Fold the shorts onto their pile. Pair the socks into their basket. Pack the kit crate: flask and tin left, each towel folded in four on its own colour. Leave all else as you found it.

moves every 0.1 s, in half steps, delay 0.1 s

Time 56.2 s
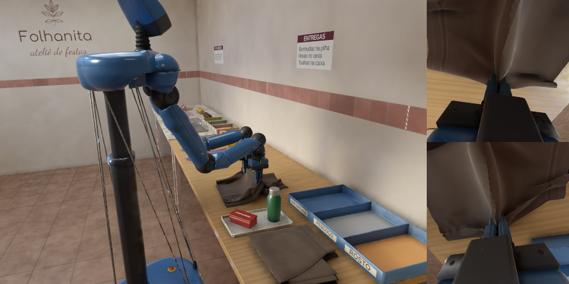C516 R551666620500600502596499529009e485619577 L539665659501600501404501472009e461619658

R500464500e500460500 L500464500e500460500
R500476500e498464500 L498476500e498464500
hold
hold
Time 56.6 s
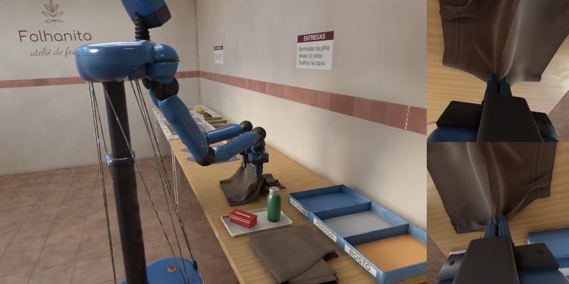C516 R551659620500600502596499529009e485611577 L539658659500600501404501472009e461610658

hold
hold
hold
hold
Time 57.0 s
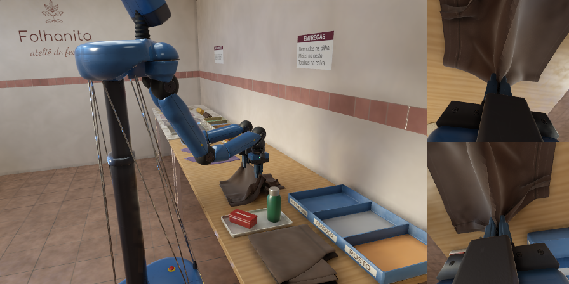C516 R551659620500600502596499529009e485610577 L539658659500600501404501472009e460610658

R498496498 L500496500
R498486498e498488500 L500486500e500488500
R500472500e498472500 L500472500e500472500
R500458500e500460502 L500458500e500460500
